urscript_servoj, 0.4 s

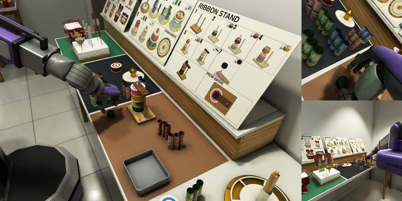R joints 42 72 69 39 -67 -89, 526 -275 49, 0 0 -100, 84 55 0, 44, tips 15 18 122, 24 77 123, 6 77 122, -8 30 72, -18 31 65. Torso joints 715. Base. Camera 444 -988 616, 27 74 -61, 94 -35 0
servoj([0.7303, 1.2643, 0.069, 0.6872, -1.1712, -1.5550])
rq_move(134)
set_thumb([0.015, 0.018, 0.122])
set_index([0.024, 0.077, 0.123])
set_middle([0.006, 0.077, 0.122])
set_ring([-0.008, 0.030, 0.072])
set_little([-0.018, 0.031, 0.065])
set_torso([0.715])
set_base([0.000, 0.000, 0.0000])

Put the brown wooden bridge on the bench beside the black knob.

servoj([0.7166, 1.4359, 0.039, 0.6288, -1.2095, -1.3050])
set_thumb([0.015, 0.017, 0.122])
set_index([0.024, 0.077, 0.122])
set_ring([-0.009, 0.031, 0.077])
set_little([-0.018, 0.031, 0.069])
set_base([0.000, 0.000, -0.0001])
